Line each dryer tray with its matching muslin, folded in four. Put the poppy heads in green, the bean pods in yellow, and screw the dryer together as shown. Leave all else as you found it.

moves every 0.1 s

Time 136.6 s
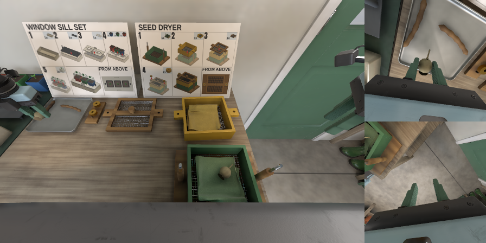C554 R594569296500600500551500586040e643542243 L361602329500600500599501516032e363551252 E500554

hold
hold
hold
hold
L515500492500503500500
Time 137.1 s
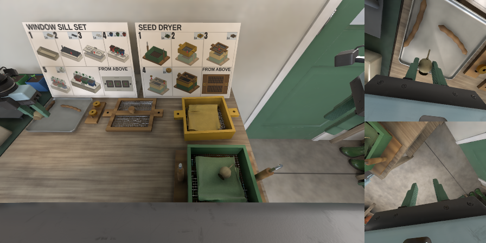C554 R594569296500600500551500586040e643542243 L362602329500600500599501516032e363551252 E500554

L531500483500506500500
L542499476500508500500e491493480
L548499473500508499500
L551500471500508499500
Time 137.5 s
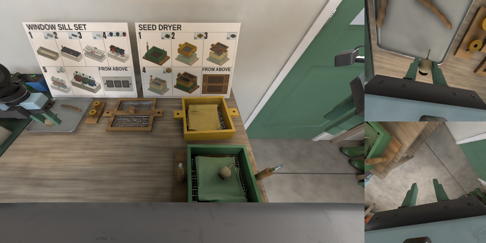C554 R594569296500600500551500586040e643542243 L380602318500600500600500505032e359549245 E500554

L552502471500509500500
L553500473500510500500
L554498477499510499500
L554499481499509499500
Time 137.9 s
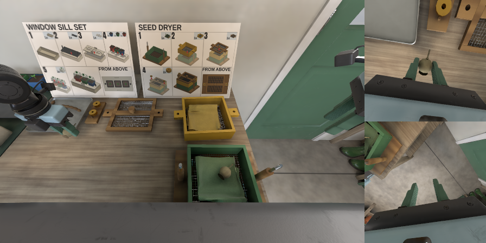C554 R594569296500600500552500586040e643542243 L403602308500600500600500490032e359550244 E500554

L555499484499509499500
L557499487500509500500e513508528
L558499489500509500500e518510534
L558499490500509499500e522510537
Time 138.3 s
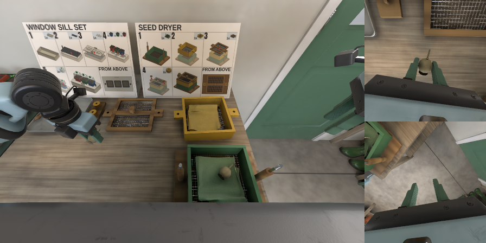C554 R594569296500600500552500586040e643542243 L428601302499600500597501477032e365554255 E500554

L558499491499509499500
L559498491499509500500
L558498492500509500500
L558496493500509499500
